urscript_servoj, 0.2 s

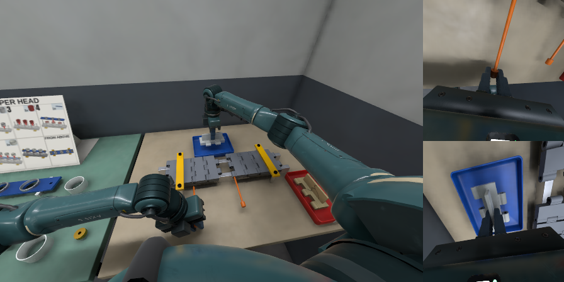R joints 76 23 -68 53 -110 94 -55, 612 -215 74, 0 0 -100, -99 14 0, 6. L joints 67 22 -89 124 -112 76 -90, 272 -42 40, -6 -34 -94, -17 -92 34, 14. Torso joints 375. Base. Camera 110 -29 493, 72 -26 -64, -34 -94 0
servoj([1.3194, 0.4005, -1.1864, 0.9243, -1.9263, 1.6476, -0.9616]) # right
rq_move(242) # right
servoj([1.1644, 0.3811, -1.5471, 2.1569, -1.9539, 1.3211, -1.5743]) # left
rq_move(223) # left
set_torso([0.375])
set_base([0.000, 0.000, 0.0000])

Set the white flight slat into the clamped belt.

servoj([1.3510, 0.4108, -1.1907, 0.9491, -1.9075, 1.6823, -1.0708]) # right
rq_move(255) # right
rq_move(255) # left
